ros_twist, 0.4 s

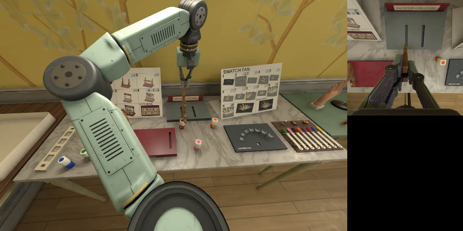R 727 -2 269, 10 2 -99, 15 -99 0, 9. Base. Camera 236 7 549, 70 6 -71, 9 -100 0

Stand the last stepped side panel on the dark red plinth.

twist: {linear: {x: -0.197, y: 0.103, z: -0.031}, angular: {x: 0.02, y: -0.08, z: 0.01}}
gripper: {position: 0.000}
cmd_vel: {linear: {x: 0.000, y: 0.000}, angular: {z: 0.000}}
